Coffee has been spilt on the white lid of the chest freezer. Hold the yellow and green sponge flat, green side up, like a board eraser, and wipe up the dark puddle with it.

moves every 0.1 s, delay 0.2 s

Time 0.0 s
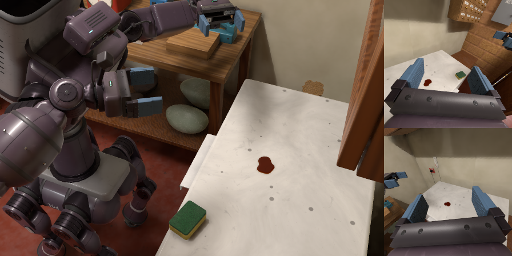C545 R481637419597507524524497403094e382665349 L523649496530508405405495469094e514698609

hold
L496502493501501499500
L491505482502503498500
L486510468503505497500
L483515459504507497500
L482521453505508496500
L482525451506509496500
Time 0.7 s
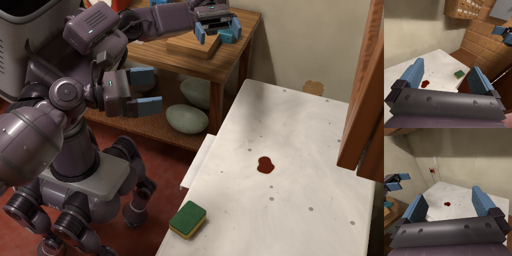C545 R481637419597507524524497403094e381665349 L519652488526510404404498474094e518697604

L484529451507509496500
L486531452508509496500
L488534453508510496500e512509458
L490536454508511496500
L491537455509511497500
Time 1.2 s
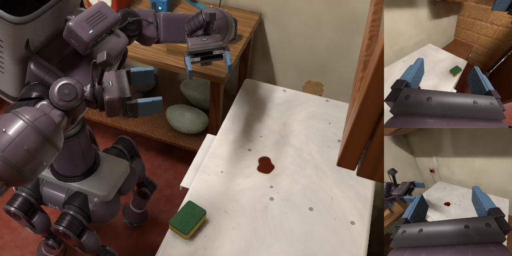C545 R481637419597507524524497403094e381665349 L511665464512519403401507489094e529701581

L492538456510511497500
L493539457510512497500
L493541458511513498500
L494542459511514498500
L494543460512515499500
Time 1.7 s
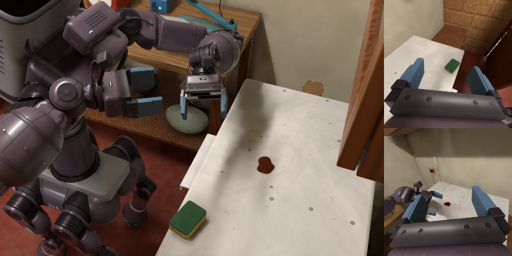C545 R481637419597507524524497403094e381665349 L507684442495534406401513510094e533705561

L495543462512515499500
L495543464512515499500
L495543466512515499500
L495542468512515499500
L496540471512514499500
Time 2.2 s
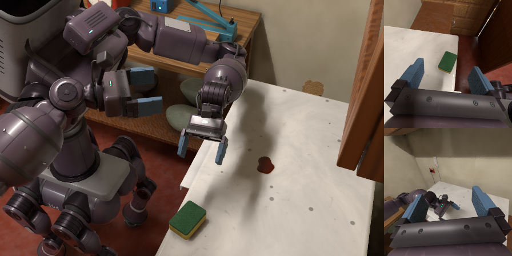C545 R481637419597507524524497403094e381665349 L504706423473552419408510538094e533706543

L496537475511513500500
L496532480509511500500
L496526484507509500500
L498517490505506499500
hold
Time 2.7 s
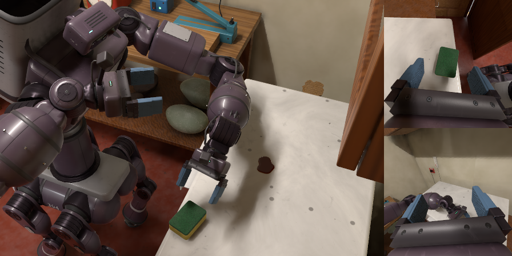C545 R481637419597507524524497403094e381665349 L502724410456565438419501559094e529708524

hold
hold
hold
L496506496500500500497
L492512493500500500494
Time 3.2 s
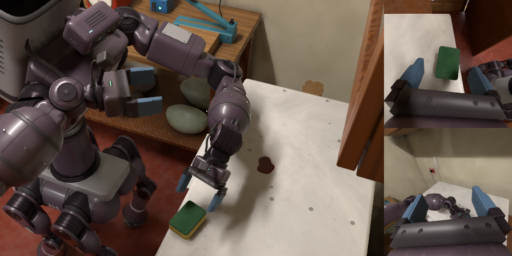C545 R481637419597507524524497403094e381665349 L502727408455567442421500562094e527708520

L488519489
L488521488500500500490
L489522489500499500497
L491520491
L493517494
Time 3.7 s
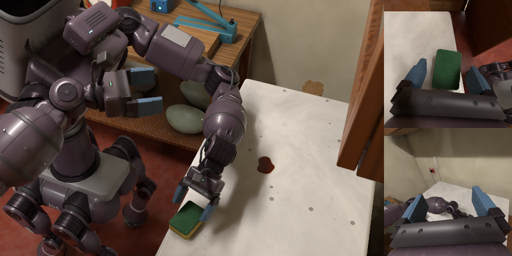C545 R481637419597507524524497403094e381665349 L497735404454567442421500562084e525712517

L496514495
L498509498
L499503499500500500503
L500500500500500500503
L500499500500500500464
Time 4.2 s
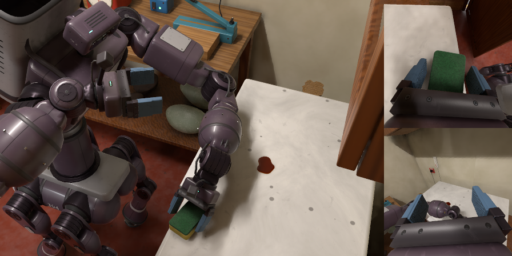C545 R481637419597507524524497403094e381665349 L495742401455567442421500561084e522716514

hold
L500500500
hold
hold
hold
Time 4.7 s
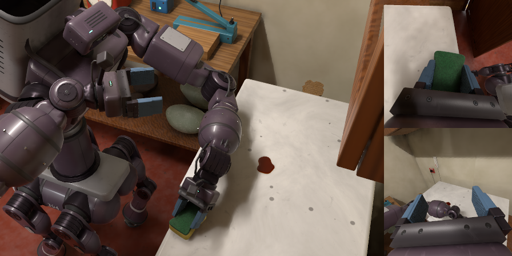C545 R481637419597507524524497403094e381665349 L495741401455567441421500561051e522715514

hold
L500501500500500500496
hold
hold
hold
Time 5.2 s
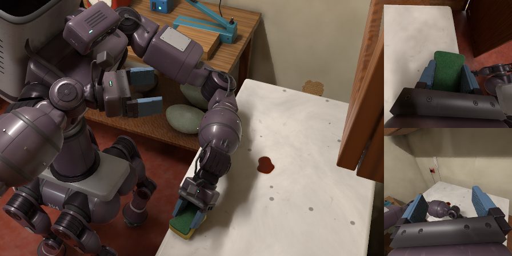C545 R481637419597507524524497403094e381665349 L495741401455567441421500561050e522715514

hold
L505494509500499500500
L511488520500497500496
L518485533500495500509
L521488540500495500500
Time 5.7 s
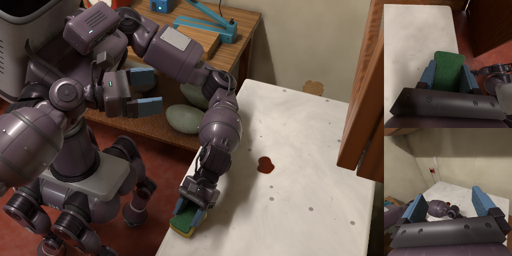C545 R481637419597507524524497403094e382665349 L496740403455567441420500560048e523715515

L523492543500495500500
L515496530500496500500
hold
hold
R500500499 L500501499500500501497
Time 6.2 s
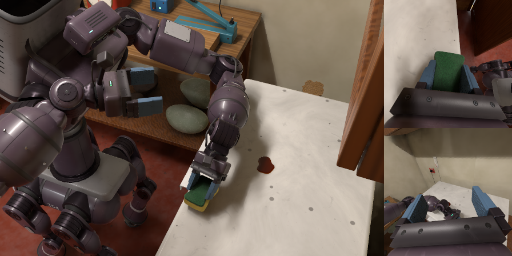C545 R481637419597507524524497403094e381665348 L504735420461567437416500554050e529714534

L501500500
hold
hold
hold
L507498512500498500493
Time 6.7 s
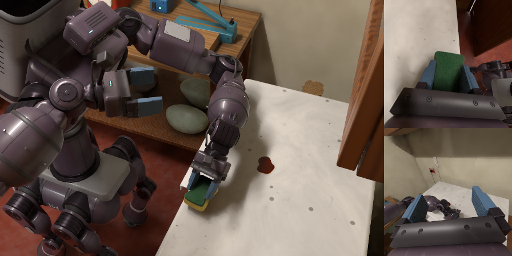C545 R481637419597507524524497403094e381665349 L504735420460567437416500554049e529714534

L513497525500496500500
L521497539500494500490
L524499544500494500490
L527502547500493500506
L527504546500493500500
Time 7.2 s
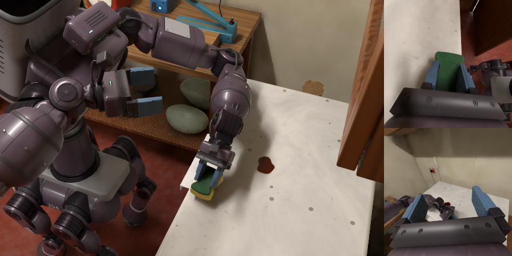C545 R481637419597507524524497403094e382665348 L510734431464567435412500548038e531713544

L518504530
L507502512
hold
L500500499
L500499500500500500497
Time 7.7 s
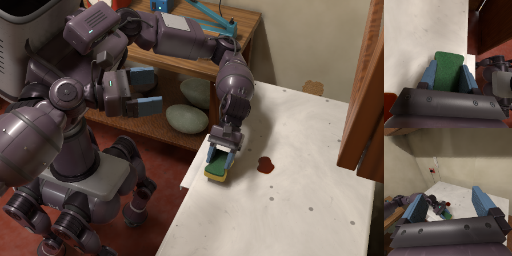C545 R481637419597507524524497403094e381665348 L518736446469567433409500542047e530713562

hold
hold
hold
L510503511500498500505
L520507523500497500503
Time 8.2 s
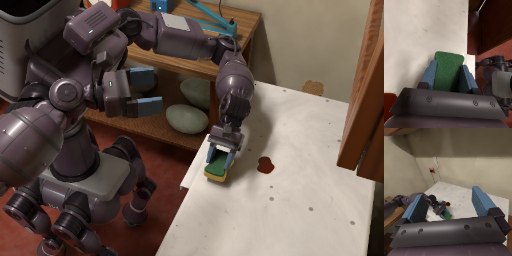C545 R481637419597507524524497403094e381665349 L518735446469567433409500542046e530713562

L529511531500496500500
L532513529500496500500
L533513522500496500500
L533510514
L533506502
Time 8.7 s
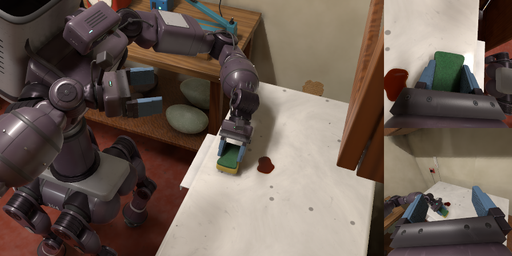C545 R481637419597507524524497403094e381665348 L530740457473567431407500537051e528713572

L534503493
L534502487
L534502487
L534501486500499500497
L534501486
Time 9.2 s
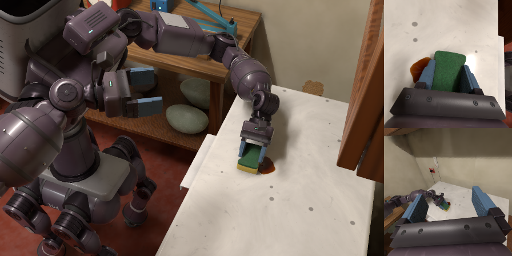C545 R481637419597507524524497403094e381665349 L546742456473567431407500536051e529713570

L534501486
L535501486
L535500486
L534501489
L530501501
